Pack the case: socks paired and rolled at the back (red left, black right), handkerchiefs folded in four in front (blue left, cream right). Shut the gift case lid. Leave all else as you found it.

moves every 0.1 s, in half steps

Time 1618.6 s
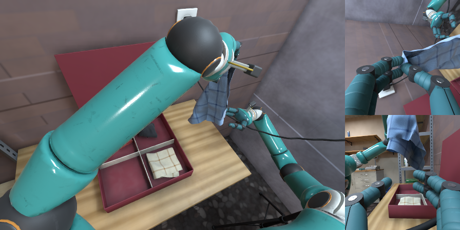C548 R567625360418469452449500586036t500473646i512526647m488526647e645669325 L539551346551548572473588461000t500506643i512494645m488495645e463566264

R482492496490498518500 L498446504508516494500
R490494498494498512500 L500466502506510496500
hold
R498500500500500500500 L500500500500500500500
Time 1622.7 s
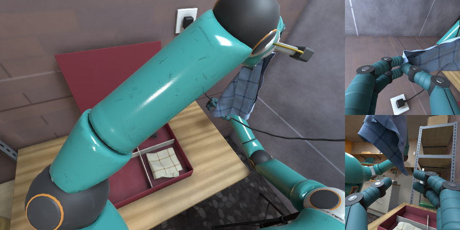C548 R555618365446450432431480570036t500473646i512526647m488526647e614664337 L557541344558543569472590467000t500506643i512494645m488495645e474560269

hold
hold
hold
hold
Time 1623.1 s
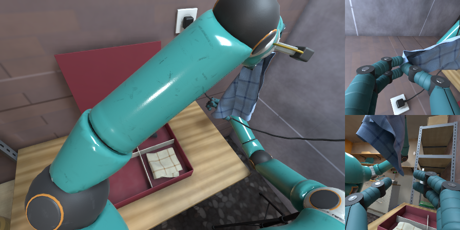C548 R555618365446450432431480570036t500473646i512526647m488526647e614664337 L557541344558543569472590467000t500506643i512494645m488495645e474560269

hold
hold
hold
hold
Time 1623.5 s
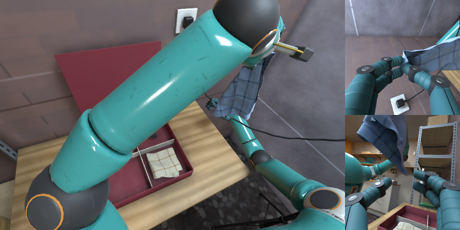C548 R555618365446450432431480570036t500473646i512526647m488526647e614664337 L557541344558543569472590467000t500506643i512494645m488495645e474560269

hold
hold
hold
hold
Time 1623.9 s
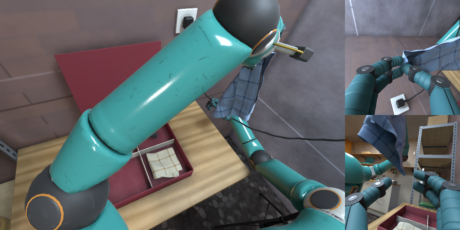C548 R555618365446450432431480570036t500473646i512526647m488526647e614664337 L557541344558543569472590467000t500506643i512494645m488495645e474560269

hold
hold
hold
hold
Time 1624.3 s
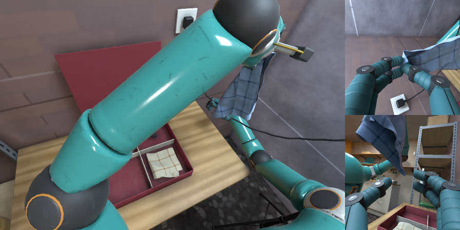C548 R555618365446450432431480570036t500473646i512526647m488526647e614664337 L557541344558543569472590467000t500506643i512494645m488495645e474560269

hold
hold
hold
hold
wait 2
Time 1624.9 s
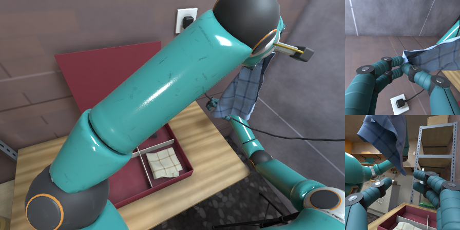C548 R555618365446450432431480570036t500473646i512526647m488526647e614664337 L557541344558543569472590467000t500506643i512494645m488495645e474560269

hold
hold
R500498500 L502500502
R500494500 L504502504
R500492500 L508500508
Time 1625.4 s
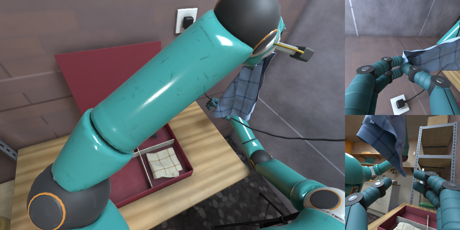C548 R555617365446450432431480570036t500473646i512526647m488526647e614664337 L558541345558543569472590467000t500506643i512494645m488495645e474560269

R500490502 L510500512e512492502
R500488502 L514500514
R500488500 L516500516
R500486500 L516500518
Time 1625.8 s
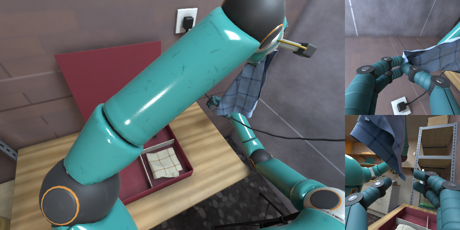C548 R555615365446450432431480570036t500473646i512526647m488526647e614663338 L561541348558544569472590466000t500506643i512494645m488495645e478559270

R500484500 L514500518
R500486500 L514498518
R500488500 L514498518
R500488500 L516500516
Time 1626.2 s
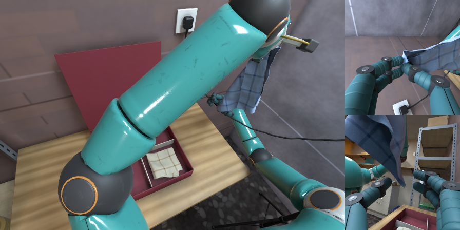C548 R555612365446450432431480570036t500473646i512526647m488526647e613663338 L564541352558544569472590466000t500506643i512494645m488495645e482559273

R500490500 L512500514
R500494500 L508500508
R500496500 L504500506
hold
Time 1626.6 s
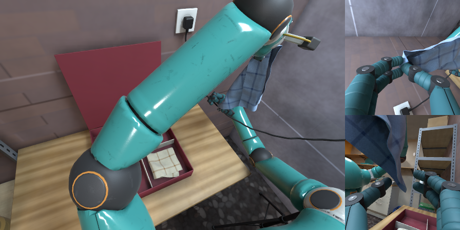C548 R555610365446450432431480570036t500473646i512526647m488526647e613662339 L565541354558543569472590467000t500506643i512494645m488495645e485559274

hold
hold
L500500500
hold
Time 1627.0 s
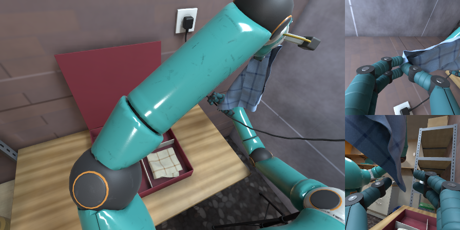C548 R555610365446450432431480570036t500473646i512526647m488526647e613662339 L565541354558543569472590467000t500506643i512494645m488495645e485559274

hold
hold
R500498502t500503500i500496500m500497500
R502494504t500503499i500497499m500497499
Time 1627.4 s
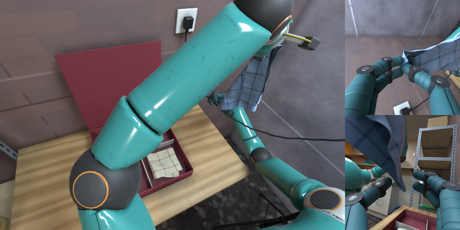C548 R555610365446450432431480570033t500474646i512525647m488524647e613662339 L565541354558543569472590467000t500506643i512494645m488495645e485559274

R502492504t500507498i500494498m500494498
R502494504t500502500i500498500m500498500
Rt500503500i500497500m500498500
Rt500501501m500499501
Rt500502500m500498500
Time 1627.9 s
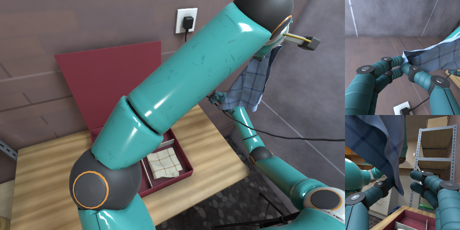C548 R555609366446450432431480570024t500479645i512520646m488521646e613661339 L565541354558543569472590467000t500506643i512494645m488495645e485559274

Rt500505499i500496499m500495499
Rt500504500i500496500m500495500
hold
Rt500501500i500499500m500499500
Rt500500501i500499500m500499500
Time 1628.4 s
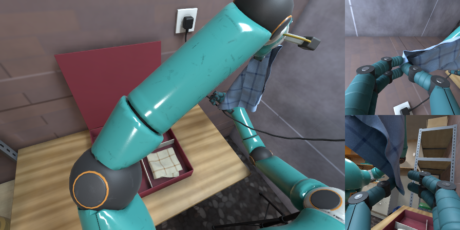C548 R555609366446450432431480570015t500483645i512516646m488515646e613661339 L565541354558543569472590467000t500506643i512494645m488495645e485559274

Rt500502500i500499500m500498500
Ri500498501
Rt500504500i500496500m500497500
Rt500501500i500501500m500499500
Rt500504499i500497499m500496499
Rt500501500i500498500m500499500
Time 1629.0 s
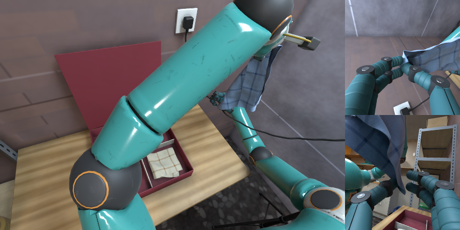C548 R555609366446450432431480570009t500487645i512514646m488512646e613661339 L565541354558543569472590467000t500506643i512494645m488495645e485559274

Rt500503499i500497499m500498499
Rt500506498i500495499m500496499
Rt500502501i500498501m500498501
Rt500502501i500497501m500497501
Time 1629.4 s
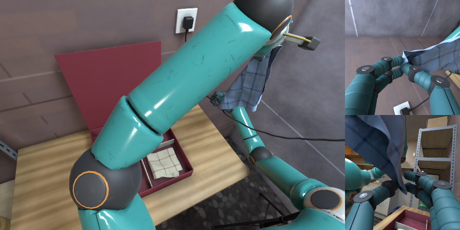C548 R555609366446450432431480570002t500491645i512510646m488510646e613661339 L565541354558543569472590467000t500506643i512494645m488495645e485559274

Rt500502502i500497501m500497501
Rt500504500i500495500m500495500
Rt500505500i500495500m500495500
Rt500505500i500495500m500495500
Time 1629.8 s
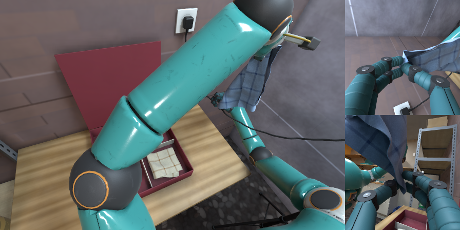C548 R555609366446450432431480570000t500493646i512507647m488506647e613661339 L565541354558543569472590467000t500506643i512494645m488495645e485559274

Rt500505500i500494500m500494500
Rt500502499i500497499m500497499
Rt500508496i500493497m500493497
Rt500513494i500490495m500490495
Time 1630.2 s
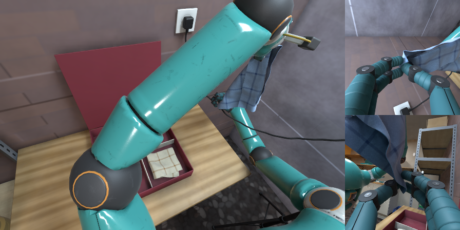C548 R555609366446450432431480570000t500494646i512506648m488505648e613661339 L565541354558543569472590467000t500506643i512494645m488495645e485559274

Rt500515493i500488495m500488495
hold
hold
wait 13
R504498500508506492500 L476510491494498494500
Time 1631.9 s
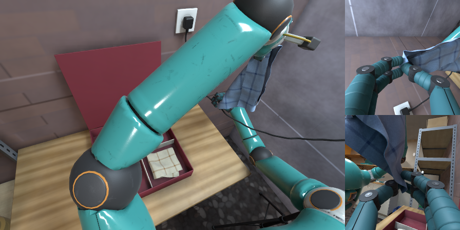C548 R555609366446450432431480570000t500495646i512505648m488504647e613661339 L565541354558543569472590467000t500506643i512494645m488495645e485559274

R510494498516512484500 L452522481488496488500
R512492496518516480500 L443526475486496486500
R512494496518516480500 L447528473486498486500e441524477
R514494498518514480500 L447530475486498488500
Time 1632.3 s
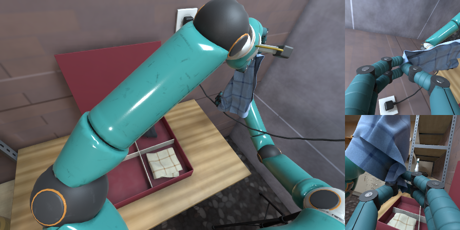C548 R557608365433467433436480574000t500495646i512505648m488503647e622658341 L554547349560544567482589458000t500506643i512494645m488495645e472564271

R514494498518514482500 L447530475486496488500
R514494498518514480500 L445526475486496486500
R512494498518514480500 L447526477486498486500
R510490498518516480500 L452534481484498486500
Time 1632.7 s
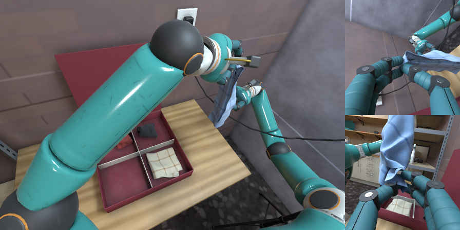C548 R560607365423486438441478578000t500495646i512505648m488503647e630654343 L543553344563544564493586449000t500506643i512494645m488495645e461571265

R510488496518516480500 L456544483484496484500
R510486494520516478500 L460548481484496484500
R508486494520516478500 L460550479484496484500e459536467
R508486494520516478500e544460505 L460550479482496484500e459534463
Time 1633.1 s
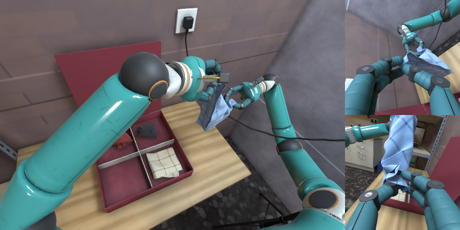C548 R562605364415510449448475581000t500495646i512505648m488503647e639647344 L533564339567543561506578438000t500506643i512494645m488495645e452579259

R508488494520516478500 L458548479482496484500
R506486494520516478500 L458548481484496484500
R506486494520516478500 L458552483484496484500
R506486494520516480500 L458552483484496484500
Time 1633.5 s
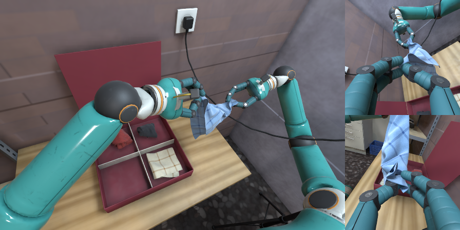C548 R563602363413532463453470583000t500495646i512505648m488503647e647638345 L524575335570542558518568429000t500506643i512494645m488495645e444588251

R506486494520516480500 L460550483484496484500
R504482492520516478500 L472552487484496484500
R502480492521516476500 L486554494482496484500
R500480492521518476500 L492554500482496484500e488528484
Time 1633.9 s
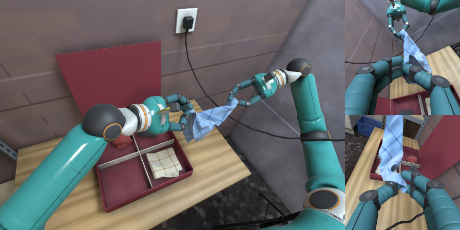C548 R564599362416551480458464583000t500495646i512505648m488502647e653627345 L518587332573539555528556422000t500506643i512494645m488495645e439597245

R498480492521518476500 L492556502484496484500e490528484
R498478490522516479500 L492556500484496484500e490532484
R498478490522516479500 L494556498484496484500e492534486
R498480490523518477500 L494558498484496484500e492536486
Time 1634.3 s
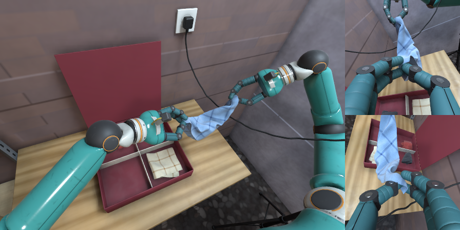C548 R564595361425566500462457582000t500495646i512505648m488502647e656612345 L517599332576536553537543417000t500506643i512494645m488495645e437603241

R500480492523518477500 L494554498484496484500e494534486
R500480492520518478500 L492558498484496482500e494534484
R498480492520516478500 L496554500484496484500e496532488
R496486490520516478500 L508556506484496486500e500534500
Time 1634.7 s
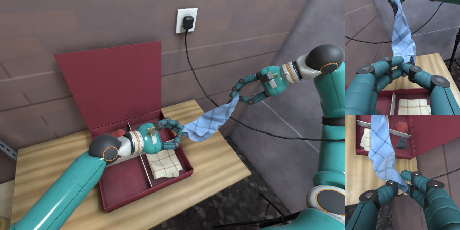C548 R564591359439576521465450579000t500495646i512505648m488502647e655599345 L516611332579533551544527415000t500506643i512494645m488495645e436611238

R494484490520516480500 L520548510486496486500e504528510
R492486490520516478500 L524550513486496486500e506528514
R490484490520516478500e450458515 L524548515488496486500e508528514
R490484490520516478500e456450509 L524548515486496486500
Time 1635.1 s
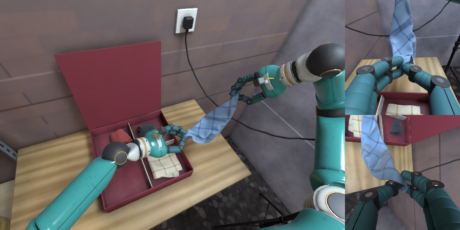C548 R563588358455580540466444575000t500495646i512505648m488502647e645591349 L521622335581529550549513414000t500506643i512494645m488495645e437617241

R494484490520516480500e458452505 L526546513486496486500
R492486490520516480500e454456503 L526550513486496488500
R492488492518514480500e454460501 L522546510488496488500
R496490494512508486500e470474501 L512526506
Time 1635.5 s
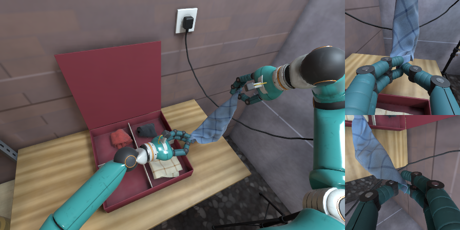C548 R561585356472579555465438571000t500495646i512505648m488502647e635581350 L526631337583526550552500414000t500506643i512494645m488495645e439624244

L506508502498498498500
L502502500
hold
hold
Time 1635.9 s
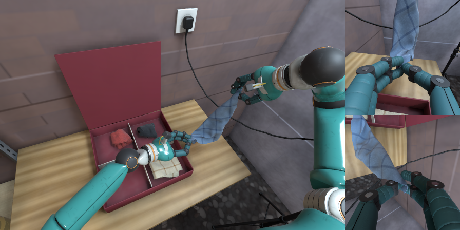C548 R562585356473579555465438570000t500495646i512505648m488502647e634580350 L527632337582526551552500415000t500506643i512494645m488495645e439624244

hold
L500498500
hold
hold
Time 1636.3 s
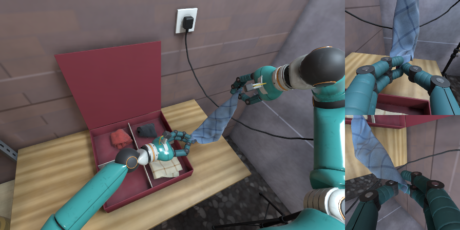C548 R562585356473579555465438570000t500495646i512505648m488502647e634580350 L527632337582526551552500415000t500506643i512494645m488495645e439624244

hold
hold
hold
hold
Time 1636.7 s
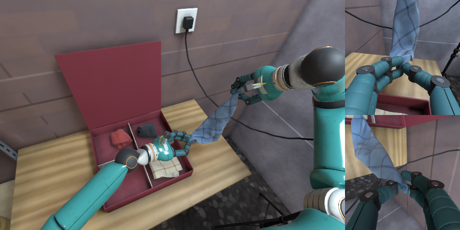C548 R562585356473579555465438570000t500495646i512505648m488502647e634580350 L527632337582526551552500415000t500506643i512494645m488495645e439624244

hold
hold
L510510504i500505498m500504499
L518518508t500500499i500501500m500499500
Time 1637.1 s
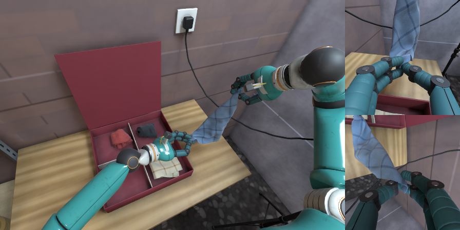C548 R562585356473579555465438570000t500495646i512505648m488502647e634580350 L528633338582526550552500415000t500506643i512494645m488495645e440624245

L514514508t500509502i500492501m500491501
L506506504m500492502
L492498496t500516502i500485501m500485501
L482492490500502498500t500506501i500494501m500494501
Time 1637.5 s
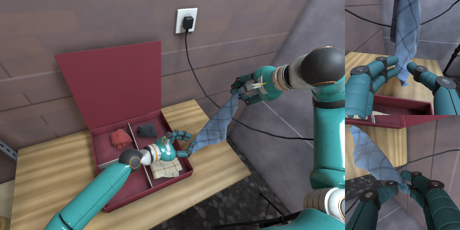C548 R562585356473579555465438570000t500495646i512505648m488502647e634580350 L528634338582526550552500415018t500518645i512483646m488484646e440625246

L478484488504504492500t500510501i500490501m500490501
L478480488508504486500t500504500i500496500m500495500
L480478488510504482500t500507500i500493500m500493500
L480476490510504482500
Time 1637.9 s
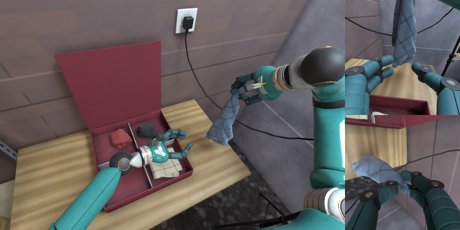C548 R562585356473579555465438570000t500495646i512505648m488502647e634580350 L524629335586514549550500413032t500525645i512476647m488476647e440632241

L486472492508504484500
L492470496508504486500
L496468496508502486500
L496470496506502488500
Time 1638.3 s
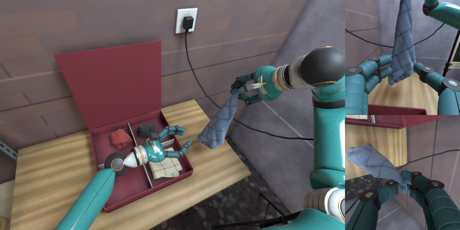C548 R562585356473579555465438570000t500495646i512505648m488502647e634580350 L522622334588502548548500412036t500527645i512474647m488474647e442639239

L500480496
hold
L500500500500500498500
hold
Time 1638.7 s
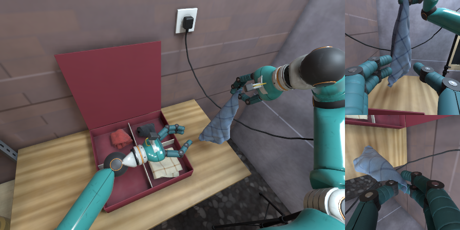C548 R562585356473579555465438570000t500495646i512505648m488502647e634580350 L522620334588500547547500412036t500527645i512474647m488474647e442640239

hold
hold
hold
hold
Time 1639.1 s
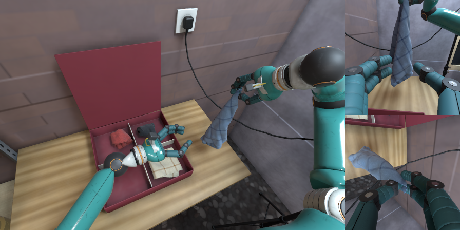C548 R562585356473579555465438570000t500495646i512505648m488502647e634580350 L522620334588500547547500412036t500527645i512474647m488474647e442640239

hold
hold
hold
hold
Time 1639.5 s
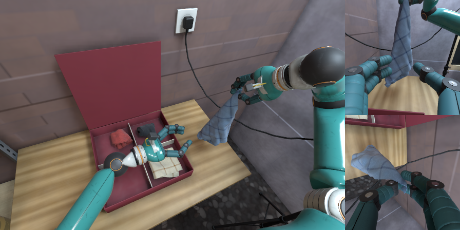C548 R562585356473579555465438570000t500495646i512505648m488502647e634580350 L522620334588500547547500412036t500527645i512474647m488474647e442640239

hold
hold
hold
hold
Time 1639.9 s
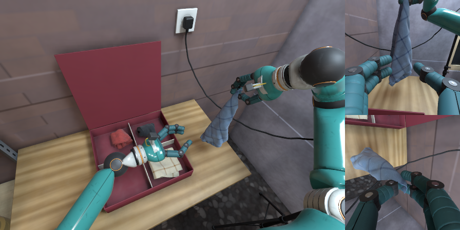C548 R562585356473579555465438570000t500495646i512505648m488502647e634580350 L522620334588500547547500412036t500527645i512474647m488474647e442640239

hold
hold
hold
hold
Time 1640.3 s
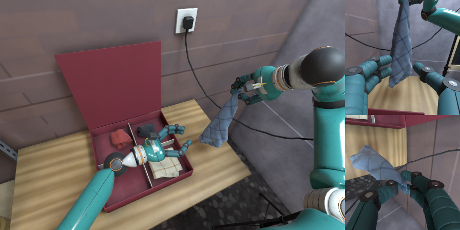C548 R562585356473579555465438570000t500495646i512505648m488502647e634580350 L522620334588500547547500412036t500527645i512474647m488474647e442640239

hold
hold
hold
hold
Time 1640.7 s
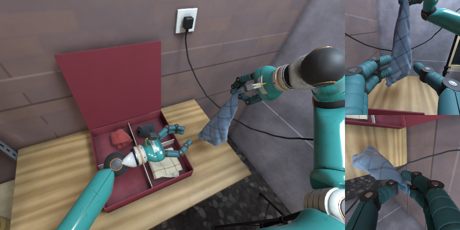C548 R562585356473579555465438570000t500495646i512505648m488502647e634580350 L522620334588500547547500412036t500527645i512474647m488474647e442640239

hold
hold
hold
hold
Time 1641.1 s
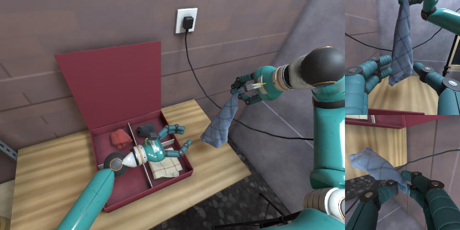C548 R562585356473579555465438570000t500495646i512505648m488502647e634580350 L522620334588500547547500412036t500527645i512474647m488474647e442640239

hold
hold
R500498500500486500500e524498491 L502502500
R502496498500472500500e546496483 L504506500
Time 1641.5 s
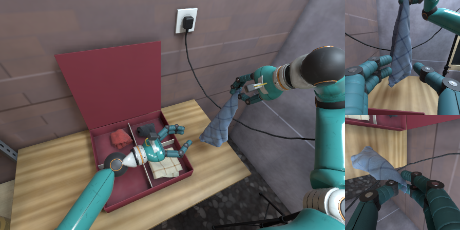C548 R561585356471579554462438569000t500495646i512505648m488502647e636580349 L522621334588500547547500412036t500527645i512474647m488474647e442640240

R504496498500466502500e554498479 L504506498
R502498498500466502500e548504481 L504506498500502500500
R502500498502466500500 L504508498500502500500
R502496498502464502500 L504508500
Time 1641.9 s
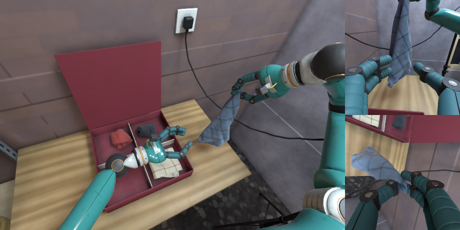C548 R562584355456578544444437554000t500495646i512505648m488503647e646581345 L523622333589500546546500411036t500527645i512474647m488474647e443641240

R502496498500464502500 L504506500
R502498498500466500500 L504508498500502500500
R502498498500466500500 L504508498
R502498498500466502500 L504508500
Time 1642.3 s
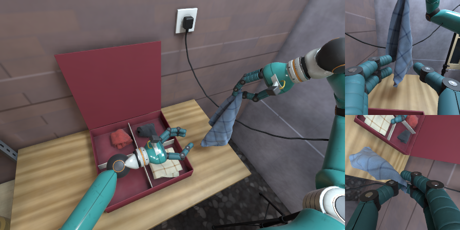C548 R562584354446578533433437540000t500496646i512505648m488503647e652583343 L523624333589500546546500411036t500527645i512474647m488474647e443643240

R502498496500466502500 L504506500
R502498496500466502500 L502506500500502500500
R502498496500466502500 L502508500e502498500
R502498498500466500500 L504508500
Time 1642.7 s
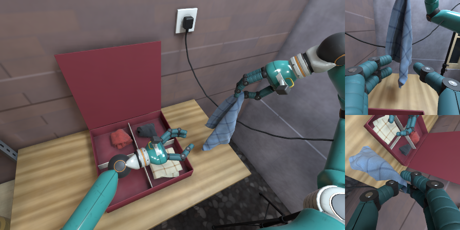C548 R562583353438577516426436520000t500496646i512505648m488503647e656585341 L524625333589500545545500411036t500527645i512474647m488474647e444643240

R502498498502466500500 L504506500
R502502498500466502500 L502508500500502500500
R502500498500464502500 L502506500
R502498496500464500500 L504506500
